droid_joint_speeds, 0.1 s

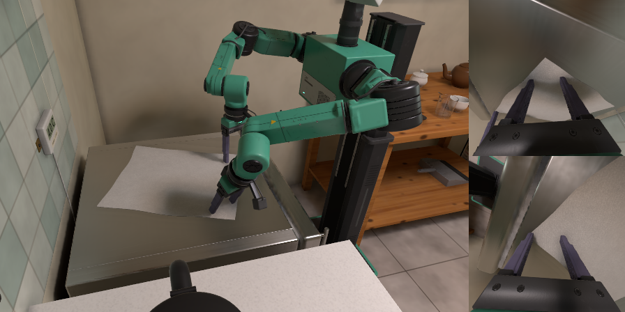R joints 102 7 -110 76 -73 75 -50, 411 59 14, 0 0 -100, 92 40 1, 56. L joints -53 117 39 99 124 -53 -49, 501 278 16, 18 -39 -90, 91 41 1, 54. Torso joints 691. Camera 657 911 598, -23 -80 -55, -96 26 2

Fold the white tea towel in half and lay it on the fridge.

[-0.01, -0.01, 0.01, -0.05, 0.00, 0.00, -0.07, 0.30, 0.05, -0.01, -0.03, 0.05, -0.04, 0.00, 0.05, 0.32, -0.002]
